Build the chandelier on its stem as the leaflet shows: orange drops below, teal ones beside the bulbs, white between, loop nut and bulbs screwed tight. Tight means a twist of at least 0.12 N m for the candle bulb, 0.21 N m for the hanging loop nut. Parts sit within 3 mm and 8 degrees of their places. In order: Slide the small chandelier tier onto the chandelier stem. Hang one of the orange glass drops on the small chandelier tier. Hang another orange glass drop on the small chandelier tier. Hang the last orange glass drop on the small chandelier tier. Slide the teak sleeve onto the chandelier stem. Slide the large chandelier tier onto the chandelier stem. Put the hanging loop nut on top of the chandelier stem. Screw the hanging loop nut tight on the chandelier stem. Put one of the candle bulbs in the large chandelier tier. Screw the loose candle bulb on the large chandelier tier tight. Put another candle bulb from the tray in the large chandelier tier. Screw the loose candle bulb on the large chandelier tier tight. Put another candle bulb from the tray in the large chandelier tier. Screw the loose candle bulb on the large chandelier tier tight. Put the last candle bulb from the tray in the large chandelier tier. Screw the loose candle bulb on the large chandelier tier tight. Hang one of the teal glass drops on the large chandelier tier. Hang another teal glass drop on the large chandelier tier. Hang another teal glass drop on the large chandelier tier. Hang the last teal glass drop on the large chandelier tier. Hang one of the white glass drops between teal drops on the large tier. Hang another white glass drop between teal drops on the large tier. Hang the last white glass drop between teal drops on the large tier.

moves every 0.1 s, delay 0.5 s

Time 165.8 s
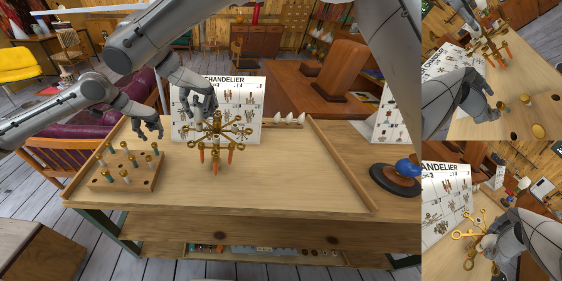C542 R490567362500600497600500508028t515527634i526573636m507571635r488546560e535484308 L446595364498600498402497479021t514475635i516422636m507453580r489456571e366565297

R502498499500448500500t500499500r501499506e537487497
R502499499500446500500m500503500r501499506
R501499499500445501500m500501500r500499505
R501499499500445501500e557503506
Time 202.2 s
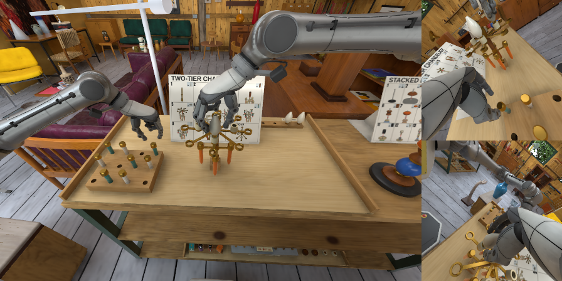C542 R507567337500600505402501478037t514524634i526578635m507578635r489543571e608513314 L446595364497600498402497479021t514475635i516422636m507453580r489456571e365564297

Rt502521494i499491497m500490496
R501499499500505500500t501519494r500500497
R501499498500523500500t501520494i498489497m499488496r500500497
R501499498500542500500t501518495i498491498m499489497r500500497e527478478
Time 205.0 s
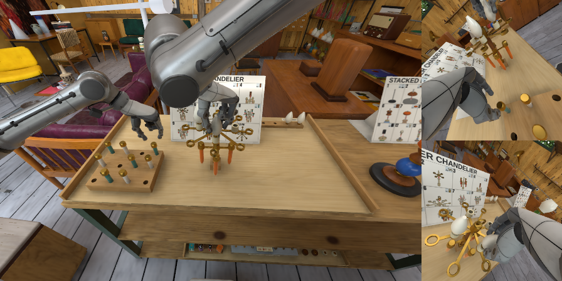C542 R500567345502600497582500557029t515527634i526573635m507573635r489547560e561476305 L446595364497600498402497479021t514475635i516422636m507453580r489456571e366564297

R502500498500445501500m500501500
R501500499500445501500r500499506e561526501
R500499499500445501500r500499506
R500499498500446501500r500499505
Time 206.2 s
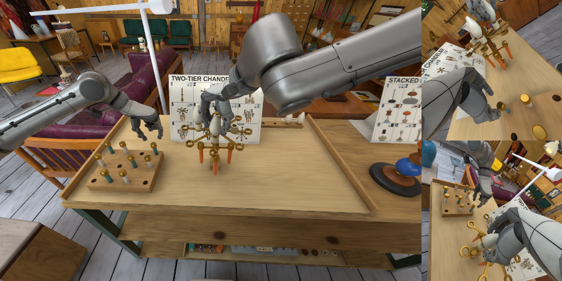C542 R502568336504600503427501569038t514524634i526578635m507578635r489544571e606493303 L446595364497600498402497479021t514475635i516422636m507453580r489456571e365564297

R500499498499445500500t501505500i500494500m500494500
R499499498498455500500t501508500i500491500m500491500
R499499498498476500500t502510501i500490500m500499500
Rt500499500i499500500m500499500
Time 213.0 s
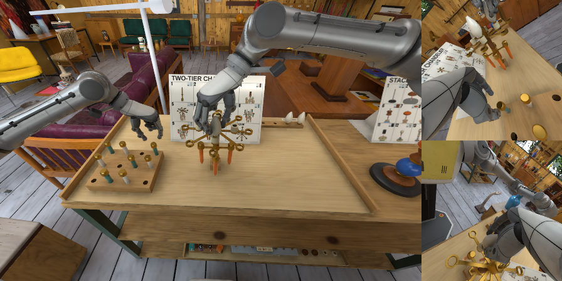C542 R507568337499600503404500470026t515529634i526571635m507572635r489544565e607518317 L446595364498600498402497479021t514475635i516422636m507453580r489456571e365564297

R500501499501547500500t502530489
R500501500500548500500t502529490e468484511
R500501500500549500500t502529490
R500501499501548499500t502529490
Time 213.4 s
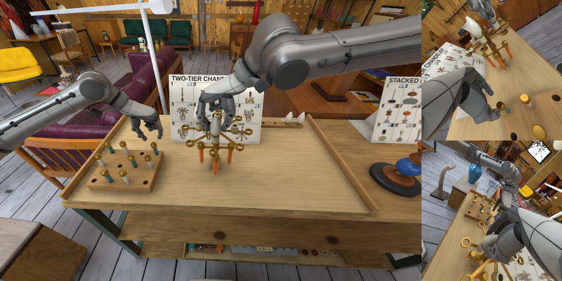C542 R503568336502600503412501548025t515530634i526570635m507571635r489545561e611503307 L446595364498600498402497479021t514475635i516422636m507453580r489456571e365564297

R500501499501538499500t502529490e458482507
R501501499501528499500t502529490
R502501499500523499500t502529489
R501500499500522499500t502529489
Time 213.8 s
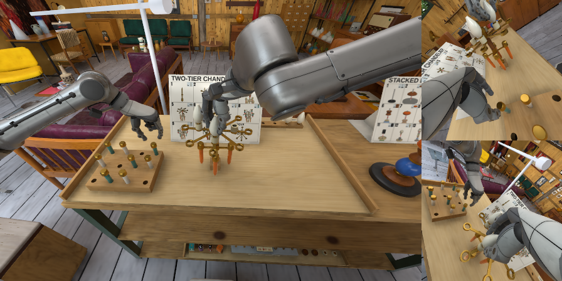C542 R500568338503600501465500593025t515530634i526571635m507571635r489547560e599496310 L446595364497600498402497479021t514475635i516422636m507453580r489456571e365564297

R501500499500522499500t502529490
R501500499500521499500t502529490
R501500498500521500500t502529490
R501500499500522500500t502529489e476493500
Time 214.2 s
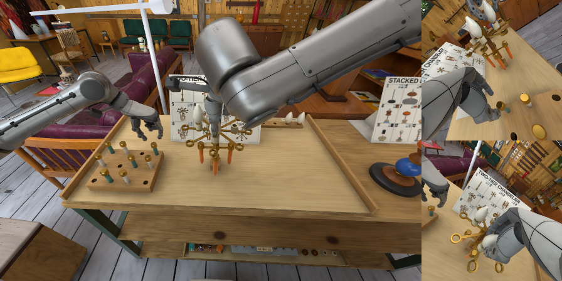C542 R499568341503600500512500599025t515530634i526570635m507571635r489547560e588491312 L446595365497600498402497479021t514475635i516422636m507453580r489456571e366564297

R501500499500522499500t502529489
R500500498500520499500t502529489
R501500499500512500500t502529489
R502500499t502529489
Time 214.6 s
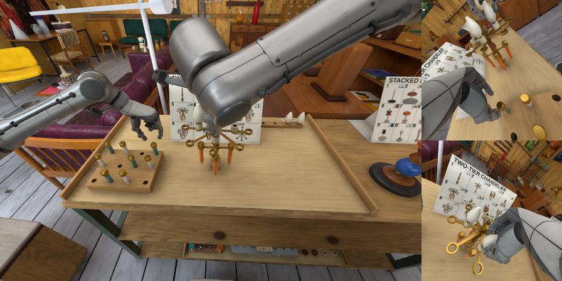C542 R499568343503600499546500589025t515530634i526571635m507571635r489547560e576487312 L446595364497600498402497479021t514475635i516422636m507453580r489456571e366564297

R502500499500501500500t502529489
Rt502529489
Rt502529489
Rt502529489
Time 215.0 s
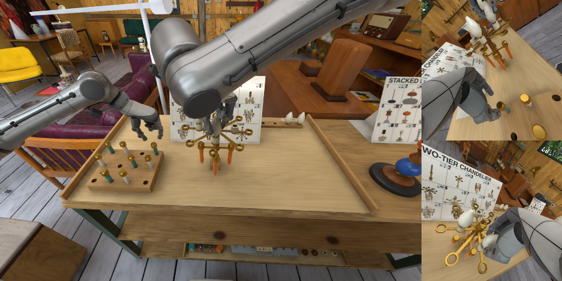C542 R499568344503600498568499573025t515530634i527571635m507572635r489547560e569484312 L446595364497600498402497479021t514475635i516422636m507453580r489456571e366564297

Rt502529489
Rt502529489
R501500499500502500500t502529489
R501500499500509500500t502529489
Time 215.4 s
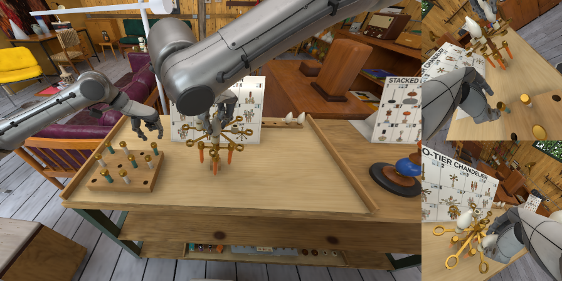C542 R499568344503600498571499570025t515530634i527571635m507572635r489547560e568484312 L446595364497600498402497479021t514475635i516422636m507453580r489456571e366564297

R501500498500515500500t502529489
R501500498500512500500t502529489
R501500499t502529489
Rt502529489
Rt502529489
Rt502529489
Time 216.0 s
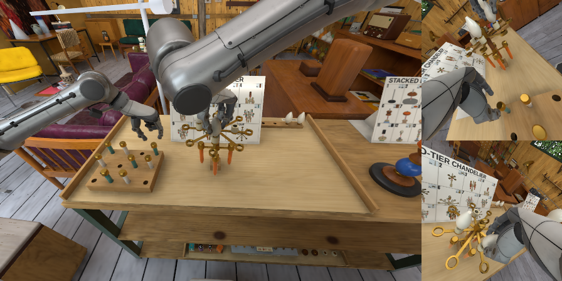C542 R499568345503600497576499564025t515530634i527571635m507572635r489547560e565484312 L446595364497600498402497479021t514475635i516422636m507453580r489456571e366564297

Rt502529489
Rt502529489
Rt502529489i497486495
Rt501522493i497489497m499489496
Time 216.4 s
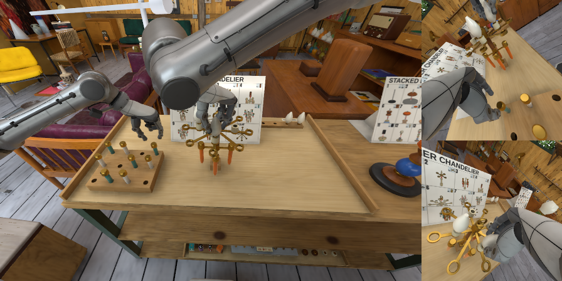C542 R499568345503600497581499559025t515530634i527571635m507572635r489547560e564484312 L446595364497600498402497479021t514475635i516422636m507453580r489456571e366564297

R501500498500498501500t500508498i499496499m500496499
R501500498500495501500t500499500i500501500m500501500
hold
R501500498500499500500i500501500m500501500
Rt500500499i500501500m500501500
Rt500498500i500503500m500503500
R501499499t499493500i500507500m500507500r500499503
Rt499491501i499511500m500509500r500497507
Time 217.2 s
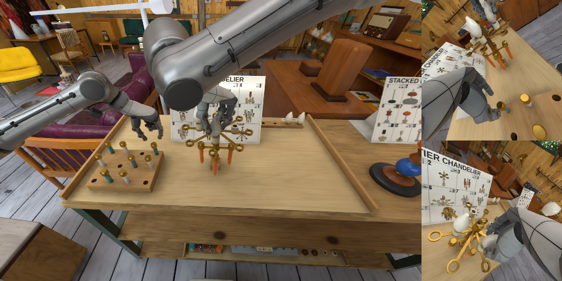C542 R499568345502600497579500562027t515528634i527572635m507572635r489547560e565484312 L446595364498600498402497479021t514475635i516422636m507453580r489456571e366564297

Rt499494500i499507500m500506500r500497507
Ri499502500m500502500r500498506
R501490499r500499504
R501474498r500500503
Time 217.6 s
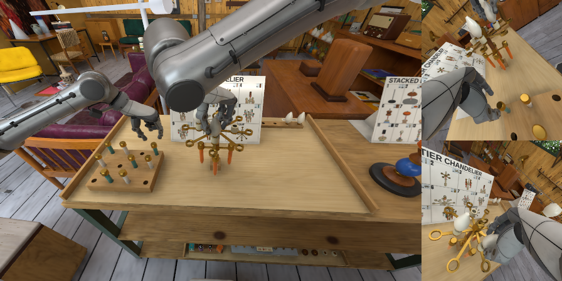C542 R499568344503600497578500563032t515527633i527575635m507575635r489547560e565484312 L446595364498600498402497479021t514475635i516422636m507453580r489456571e366564297

R501459498500498500500
R502450500500493500500
R511458507500489500500
R525479518500486500500
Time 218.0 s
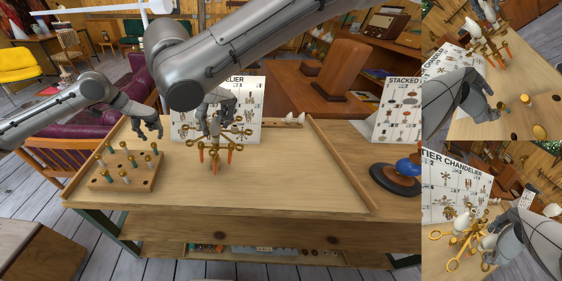C542 R499568345503600497578500563047t514519634i526583635m507583635r489543569e566484311 L446595364497600498402497479021t514475635i516422636m507453580r489456571e366564297

R537501528500485500500
R542513532500486500500e546521503
R542518532501486500500e545523502
R540518530501486500500
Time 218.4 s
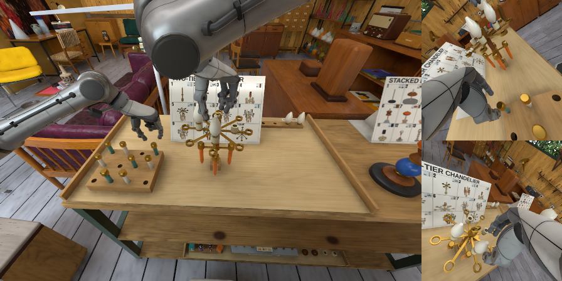C542 R499550345502600498573500568046t514519634i526582635m507582635r489544571e572478305 L446595364498600498402497479021t514475635i516422636m507453580r489456571e366564297

R540519530501487500500
R541521532501487500500
R541521533501486501500
R541520534501486501500
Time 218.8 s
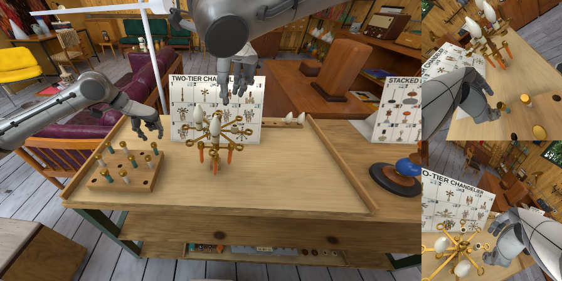C542 R514551356503600497557500582046t514519634i526582635m507582635r489544571e591485306 L446595364497600498402497479021t514475635i516422636m507453580r489456571e365564297

R540519534501487501500e528524494
R539518534501487500500e523521494
R539518534501487500500
R541520534501487501500
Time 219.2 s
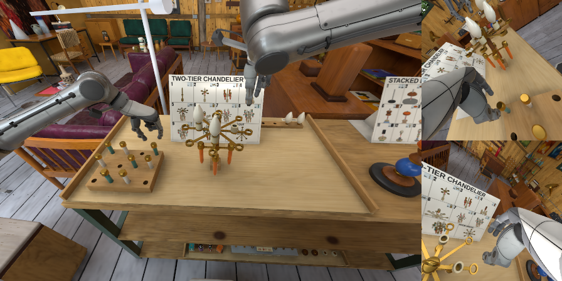C542 R530559369504600498539500592046t514519634i526582635m507582635r489544571e608497305 L446595364498600498402497479021t514475635i516422636m507453580r489456571e365564297

R542521534501486501500
R541520534501486501500
R539519533501487501500e506518503
R538518531501487500500e502516506
